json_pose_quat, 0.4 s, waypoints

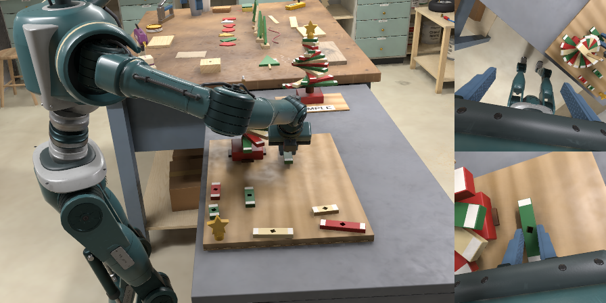R 520 -223 52, 26 51 -82, 88 -47 -1, 23. L 402 111 430, 0 0 -100, 0 -100 0, 110. Base. Camera -139 -1273 708, 36 81 -47, 90 -44 -7
{"right": {"position": [0.520, -0.223, 0.052], "rotation": [0.158, -0.820, -0.487, -0.254], "gripper": 0.023}, "left": {"position": [0.402, 0.111, 0.430], "rotation": [0.000, 1.000, 0.001, 0.000], "gripper": 0.110}, "base": [0.000, 0.000, 0.000]}

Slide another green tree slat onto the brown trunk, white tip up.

{"right": {"position": [0.536, -0.197, 0.184], "rotation": [0.183, -0.765, -0.571, -0.236], "gripper": 0.013}, "left": {"position": [0.401, 0.112, 0.430]}}
